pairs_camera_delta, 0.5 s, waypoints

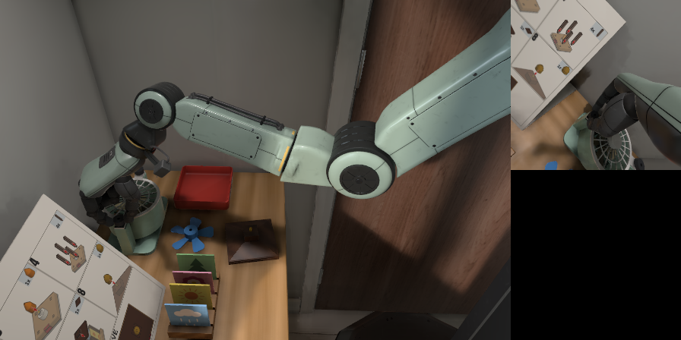R -274 95 753, 0 75 66, -97 16 -17, 6, tips 20 39 148, 21 75 149, 8 54 76, -13 51 67. Base. Camera 1426, 0 -76 -65

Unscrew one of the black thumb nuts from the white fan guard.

position x=+0 y=+0 z=+0 rotation rx=-0.6 ry=-16.0 rz=-14.0 grip=-6 thumb thumb_x=+1 thumb_y=+9 thumb_z=-2 index index_x=+1 index_y=-8 index_z=-2 middle middle_x=+0 middle_y=-1 middle_z=+1 ring ring_x=+0 ring_y=-1 ring_z=+1 | base forward=+0 left=+0 turn_left=+0.0
